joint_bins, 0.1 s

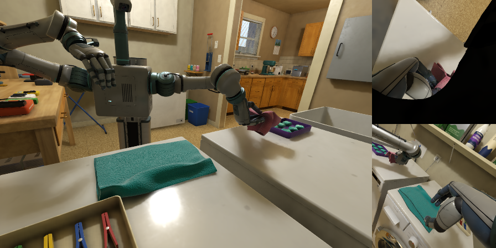R joints 126 52 91 127 88 59 -161, 389 41 203, 8 28 -96, 61 75 27, 36, tips 15 22 122, 21 73 123, 4 73 123, -13 74 120, -28 75 108. L joints 54 96 135 114 -48 -164 5, 342 573 100, -23 96 -17, -2 17 98, 1, tips 16 -31 121, 21 -48 119, 4 -47 123, -13 -48 119, -27 -50 106. Torso joints 665. Camera 936 249 284, -93 8 -35, 6 100 5

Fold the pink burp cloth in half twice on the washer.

128 128 128 128 128 128 128 100 128 128 128 128 128 128 128 128 128 128 128 128 128 128 128 131 129 122 128 118 139 120 0 128 128 128 128 128 128 128 128 128 128 128 128 128 128 128 128
